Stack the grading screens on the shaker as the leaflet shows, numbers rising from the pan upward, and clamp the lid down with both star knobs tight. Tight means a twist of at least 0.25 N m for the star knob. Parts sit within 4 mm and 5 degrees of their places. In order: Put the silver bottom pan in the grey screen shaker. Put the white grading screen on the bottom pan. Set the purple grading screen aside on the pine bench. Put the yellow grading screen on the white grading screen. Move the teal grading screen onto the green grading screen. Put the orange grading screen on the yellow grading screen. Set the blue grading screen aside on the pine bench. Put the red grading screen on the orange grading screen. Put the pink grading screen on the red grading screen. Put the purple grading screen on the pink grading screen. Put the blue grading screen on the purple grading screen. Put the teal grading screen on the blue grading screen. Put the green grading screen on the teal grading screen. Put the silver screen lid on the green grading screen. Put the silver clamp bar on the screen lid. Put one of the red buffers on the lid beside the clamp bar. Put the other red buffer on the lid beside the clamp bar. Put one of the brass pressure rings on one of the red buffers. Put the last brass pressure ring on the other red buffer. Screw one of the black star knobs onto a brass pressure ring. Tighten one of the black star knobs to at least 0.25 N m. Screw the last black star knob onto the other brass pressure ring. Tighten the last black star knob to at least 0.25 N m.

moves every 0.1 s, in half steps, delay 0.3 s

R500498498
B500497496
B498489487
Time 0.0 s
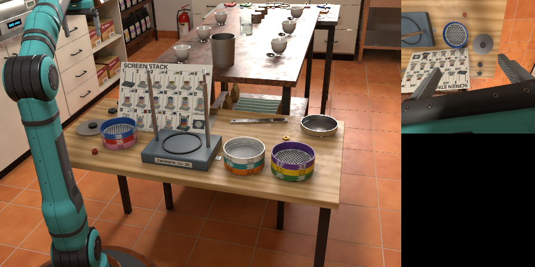C530 R382607629500600500401500511110

B496477473
B494465460
B493456448
B491448438
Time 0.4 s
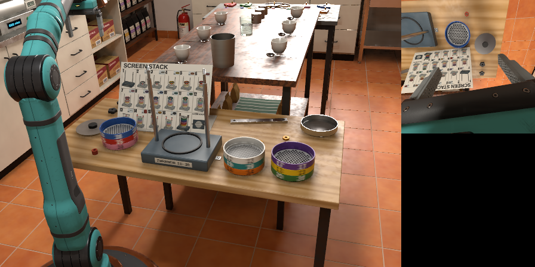C530 R391607628500600500401500515110

B489441430
B487437424
B486435421
B487435421
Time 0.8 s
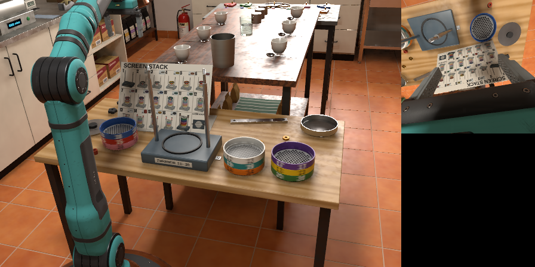C530 R437607617500600500405500532110

B488436424
B489441429
B490447437
B492456447
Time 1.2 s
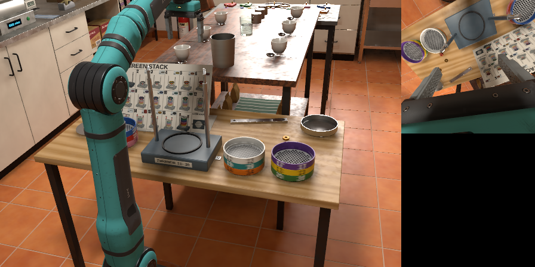C530 R492607591500600500415500552110

B494465459
B496477472
B498488486
hold
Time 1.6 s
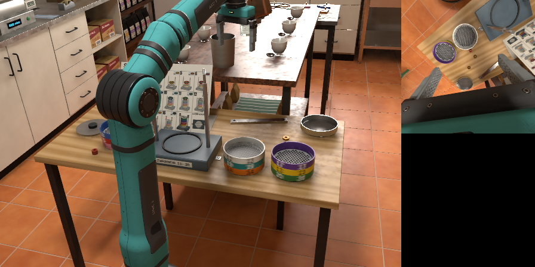C530 R527606566500600500424499565110

hold
hold
hold
R504506502500496500500
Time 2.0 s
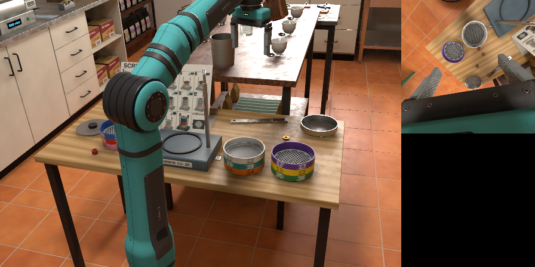C530 R532607562500600500426500567110

R512516508500488500500
R530536519500476500500
R545554527500464500460
R561576538500452500460
R572590544500442500460
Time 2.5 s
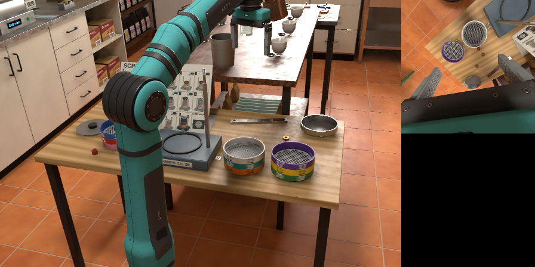C530 R533608563500600500423500564110

R579600552502436499460
R582604555502432499466
R582604553502432499500
R584604552500432500500
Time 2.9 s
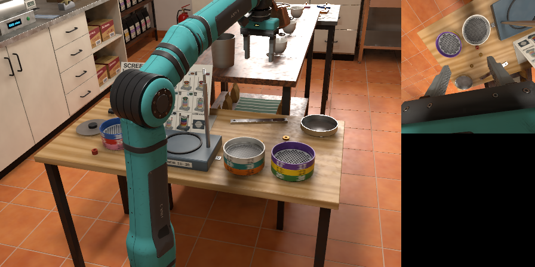C530 R544622570500600500407500537043

R584604553500434500500
R583606552500434498500
R582606554502434498500
R583604554502432498500
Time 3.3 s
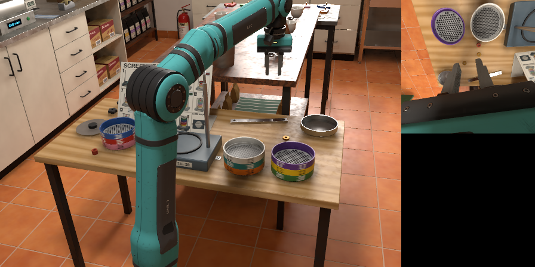C530 R556637578500600500400500505030

R584604554502432500500
R583604553500432500500
R582606554500434500500
R583604553501434498500
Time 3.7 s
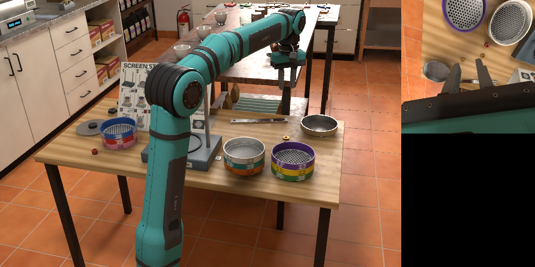C530 R570655587500600500405500468030

R584604555501434498500
R584604554501432498500
R583604555500432500500
R582604553500432500500
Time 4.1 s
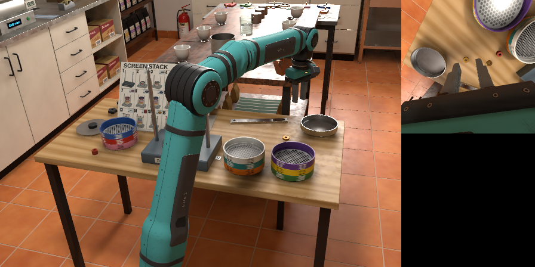C530 R583672596500600500424500436030

R578598549500436500500
R572592546502442499500
R561578540502450499500
R551564532502460499500
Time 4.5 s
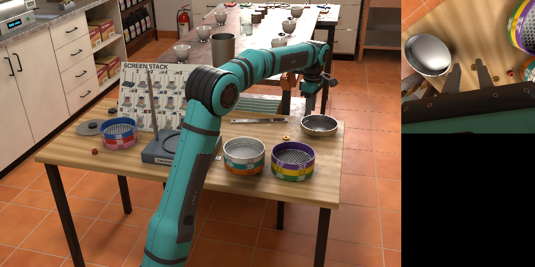C530 R597689605500600500453500412030

R537544524499470498500
R524528515500480498500
R512514508
R505504503
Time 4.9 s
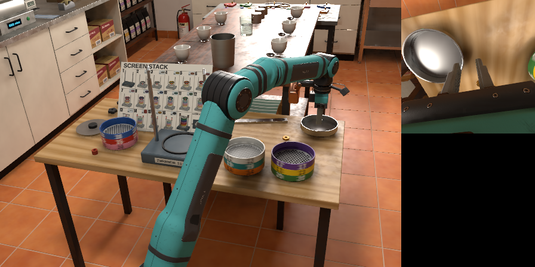C530 R607702611500600500479500402030

hold
hold
hold
hold
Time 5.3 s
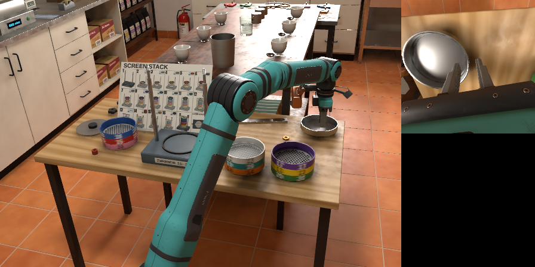C530 R609705613500600500485500401030

hold
R498494498
R497494496
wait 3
R498508500
R498518500
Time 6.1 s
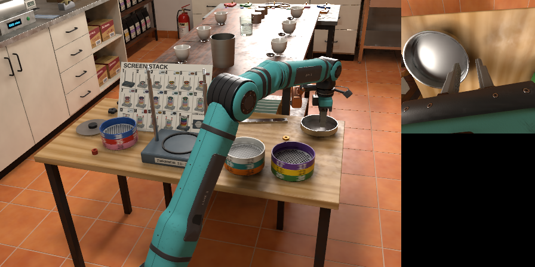C530 R609704612500600500485500401030

R498530502
R498538500
R498542500
R498542500
R498534500
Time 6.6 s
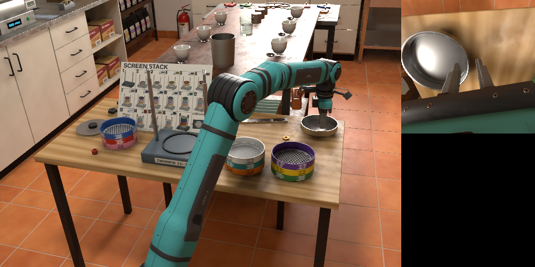C530 R609708613500600500485500401030

R498526498
R500516498
hold
hold
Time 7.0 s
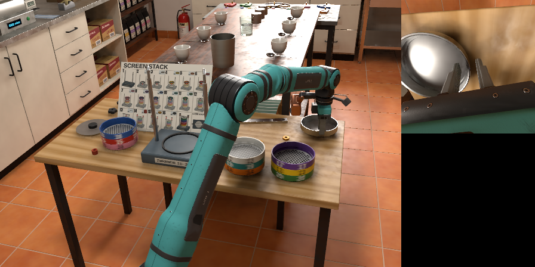C530 R609714613500600500485500401030

hold
hold
R498498498500500500470
hold
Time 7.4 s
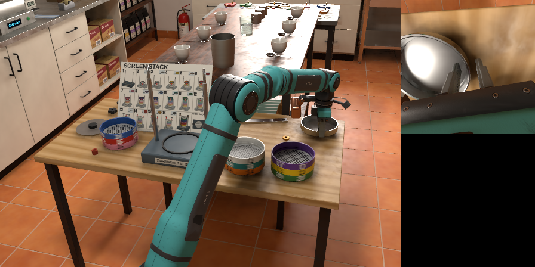C530 R609716613500600500485500401030

hold
hold
hold
hold
R498490500
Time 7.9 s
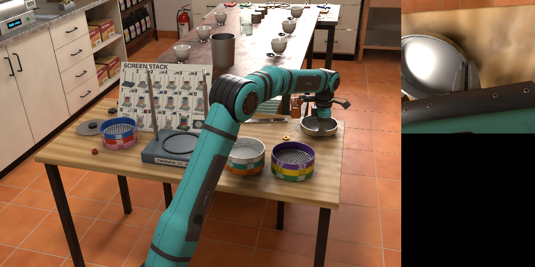C530 R609716613500600500485500401003

R498478500
R493460495
R482440487
R455430466
R423426443
R391432421502498500500
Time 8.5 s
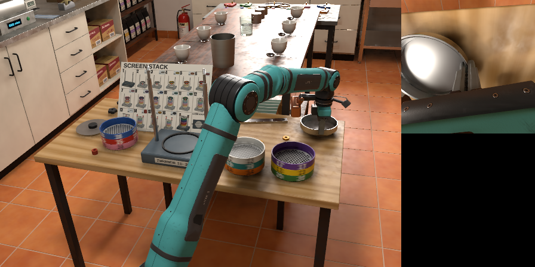C530 R608713613500600499485499401003

R373438408
R364444400
R361446398500496502500
R359448396500494502500
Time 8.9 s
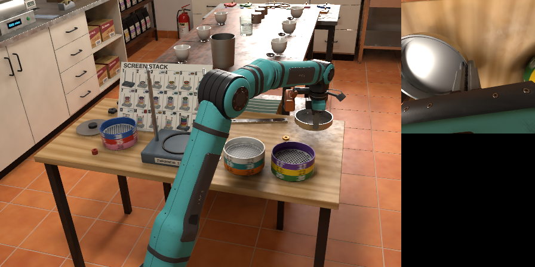C530 R596702604501600500486500401003

R357450396500492502500
R356454397500490502500
R358460395500486502500
R357466393500482500500
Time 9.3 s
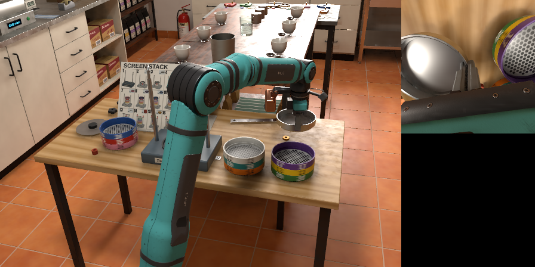C530 R574694588501600500488500401003

R357474393500480500500
R358480391500478500500
R360486389500476502500
R361492389500474502500
